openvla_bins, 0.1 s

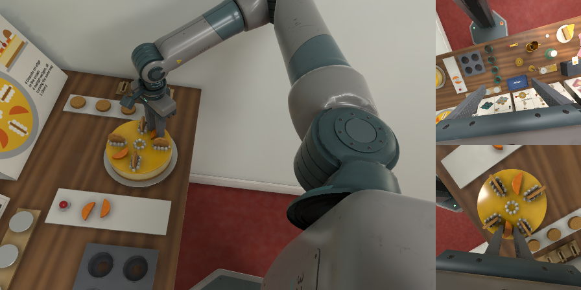R -186 -45 868, -13 55 83, -71 -63 31, 29. L -309 329 182, -12 55 83, -17 81 -56, 128. Base. Camera 801, 13 -55 -83

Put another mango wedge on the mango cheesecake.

129 126 124 128 128 128 57 128 128 128 128 128 128 255 128 128 128
